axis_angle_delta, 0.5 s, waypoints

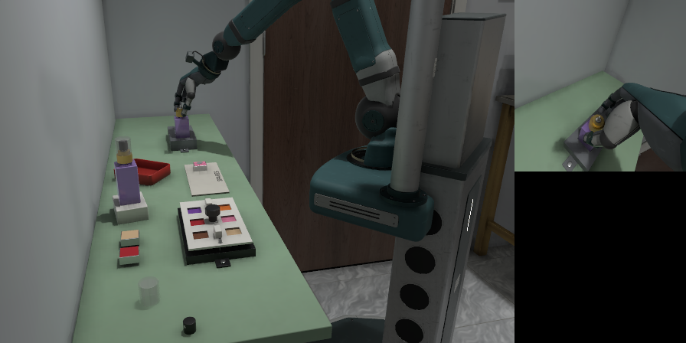R 632 59 910, 17 36 -92, 90 -43 0, 30, tips 16 16 125, 15 77 125, 6 44 73. Camera -288 989 1218, 53 -76 -36, -82 -57 0

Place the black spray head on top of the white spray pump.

position: -3.8 3.7 4.8; rotation: -0.41 -0.10 0.91 9.2; gripper: 2.8; thumb: 0.0 0.1 0.0; index: 0.0 -0.1 0.0; middle: 0.0 0.0 0.1
